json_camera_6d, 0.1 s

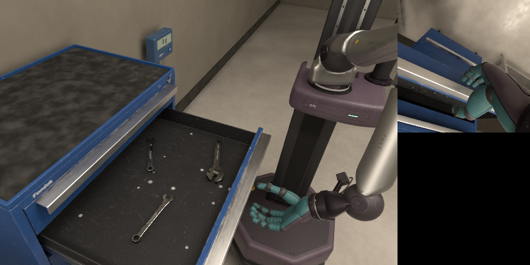R 157 168 742, -87 -32 38, -8 85 52, 58, tips 15 10 124, 21 83 125, 4 83 125, -12 84 122, -28 85 109. Camera 659, 5 -79 -61
{"arm": {"position": [0.157, 0.168, 0.742], "rotation": [0.487, -0.422, 0.765, -0.083, 0.849, 0.522], "gripper": 0.058, "thumb": [0.015, 0.010, 0.124], "index": [0.021, 0.083, 0.125], "middle": [0.004, 0.083, 0.125], "ring": [-0.012, 0.084, 0.122], "little": [-0.028, 0.085, 0.109]}}

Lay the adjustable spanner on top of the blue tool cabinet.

{"arm": {"position": [0.160, 0.148, 0.731], "rotation": [0.594, -0.244, 0.767, -0.145, 0.905, 0.400], "gripper": 0.058, "thumb": [0.015, 0.010, 0.125], "index": [0.021, 0.084, 0.125], "middle": [0.004, 0.083, 0.125], "ring": [-0.012, 0.084, 0.122], "little": [-0.028, 0.086, 0.109]}}
